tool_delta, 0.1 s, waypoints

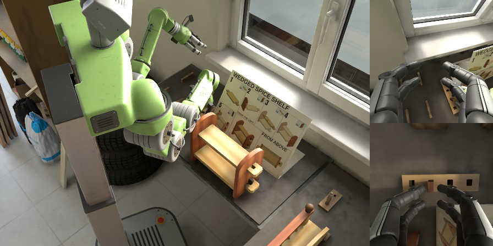R 32 1330 1256, -14 98 15, 74 0 68, 23, tips 18 -20 147, 18 19 147, -18 19 147, -18 -19 147. L 32 1073 1446, 67 72 18, 36 -10 -93, 44, tips 18 30 147, 18 -30 147, -18 -30 147, -18 30 146. Base. Camera 2201, -2 74 67, 100 3 0

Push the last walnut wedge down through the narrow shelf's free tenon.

R501500500500500500495t500505500i500495500m500494500r500505500 L500501500498499500501t500500500i500500501m500501501r500500500 B500500500
